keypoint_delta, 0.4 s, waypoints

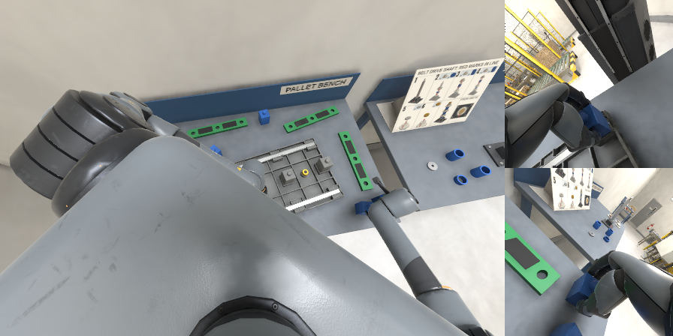R 532 764 173, -1 100 0, 93 0 36, 40, tips 16 18 124, 26 74 125, 6 75 125, -13 40 67. L 25 743 97, 4 100 -2, -32 3 95, 38, tips 17 -19 123, 26 -73 125, 6 -73 125, -14 -43 57. Base. Head 36 68. Camera 810, 0 93 38, 100 0 0

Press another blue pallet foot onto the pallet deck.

R499501500516499506484499494t503527492i499487497m500488495r500500498 L500506500504500486494500514t504470491i499515497m500516495r500501501 B500500500
